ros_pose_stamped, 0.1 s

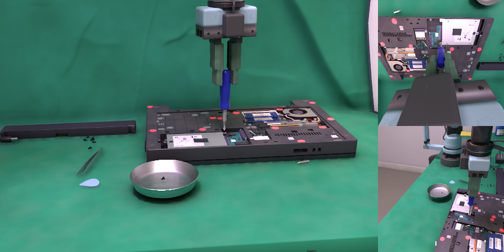R 475 178 137, 0 0 -100, -98 -19 0, 19. Camera 350 -612 337, 7 94 -34, 100 -8 -2
pose: {position: {x: 0.4750, y: 0.1784, z: 0.1373}, orientation: {x: 0.773, y: -0.635, z: -0.001, w: 0.002}}
gripper: {position: 0.0187}

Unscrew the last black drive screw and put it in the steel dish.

pose: {position: {x: 0.4742, y: 0.1788, z: 0.1373}, orientation: {x: 0.568, y: -0.823, z: -0.001, w: 0.002}}
gripper: {position: 0.0096}
